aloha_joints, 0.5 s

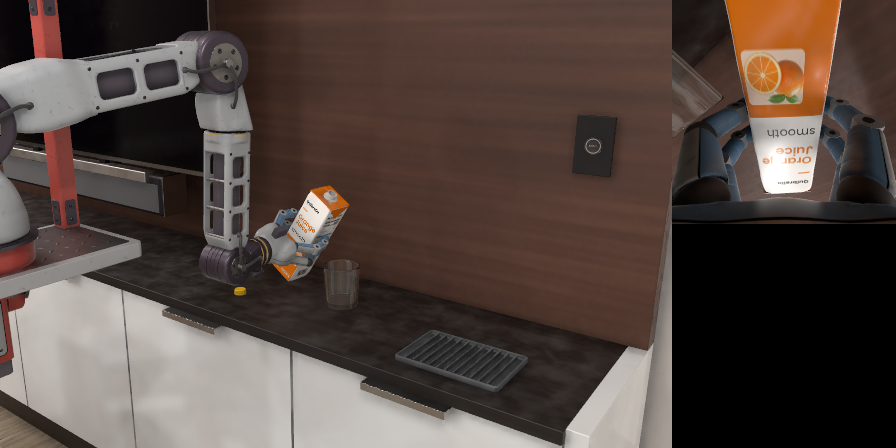R joints -81 75 109 -8 -94 -58, 351 682 149, 0 100 0, -84 0 54, 61, tips 19 -37 146, 18 40 146, -18 40 146, -18 -37 146. Torso joints 402. Base. Camera 1263 -428 572, -58 77 -27, 80 60 0
[-1.421, 1.304, 1.900, -0.147, -1.635, -1.011, 0.48, 0.019, -0.037, 0.146, 0.018, 0.040, 0.146, -0.018, 0.040, 0.146, -0.018, -0.037, 0.146, 0.402, 0.000, 0.000, 0.000]

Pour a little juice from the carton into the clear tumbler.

[-1.441, 1.336, 1.879, -0.127, -1.643, -0.895, 0.37, 0.018, -0.016, 0.141, 0.019, 0.012, 0.139, -0.017, 0.011, 0.141, -0.017, -0.007, 0.138, 0.402, 0.000, 0.000, 0.000]
